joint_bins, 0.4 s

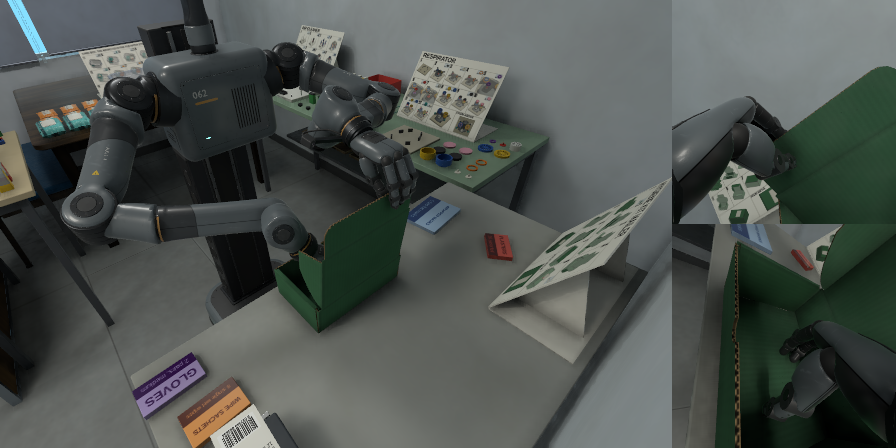R joints 50 47 -68 105 54 -50 15, 551 -22 821, -2 -5 -100, 57 82 -5, 69, tips 16 4 124, 27 89 125, 6 89 125, -16 89 121. L joints 57 46 -55 113 13 -78 74, 655 59 1082, 47 0 -88, -88 0 -47, 5, tips 17 -33 124, 24 -56 125, 6 -52 125, -13 -54 121. Torso joints 638. Base. Camera 1012 -361 1458, -62 48 -62, 64 77 -4

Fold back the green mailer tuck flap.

128 128 128 128 128 128 128 179 128 128 128 128 128 129 128 128 128 128 128 128 128 128 128 128 128 128 128 0 131 105 115 128 140 121 128 136 123 128 131 126 128 128 128 128
